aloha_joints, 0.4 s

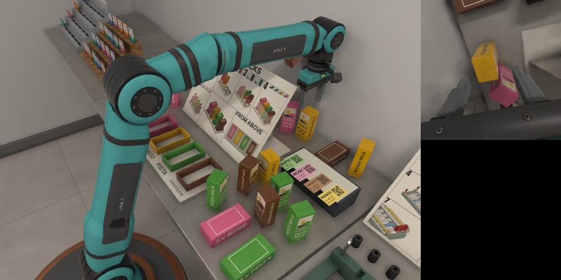R joints 2 14 80 0 84 -93, 809 -29 158, 5 1 -100, -100 -1 -5, 64. Base. Camera 80 -555 694, 42 64 -64, 84 -54 0
[0.041, 0.238, 1.392, 0.007, 1.458, -1.620, 0.58, 0.000, 0.000, 0.000]

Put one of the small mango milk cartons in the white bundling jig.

[0.041, 0.240, 1.403, 0.008, 1.443, -1.621, 0.58, 0.000, 0.000, 0.000]
